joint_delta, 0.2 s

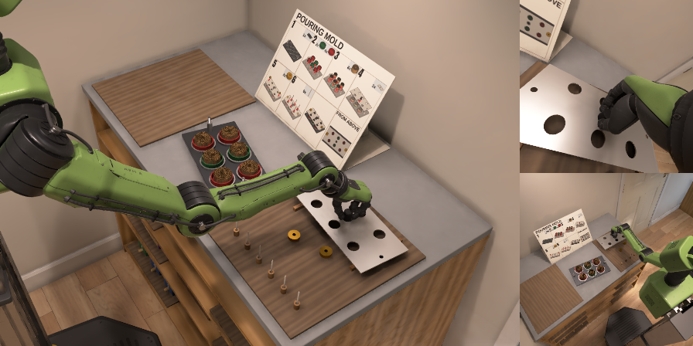R joints 44 3 53 -59 4, 717 -194 53, 0 0 -100, 100 -9 0, 14, tips 16 30 124, 24 58 125, 6 60 125, -10 42 57. Torso joints 788. Base. Camera 85 -963 1120, 32 64 -69, 90 -44 1

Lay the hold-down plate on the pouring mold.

R504501567428504486t500513496i499495498m500493497r500501499 B500500500
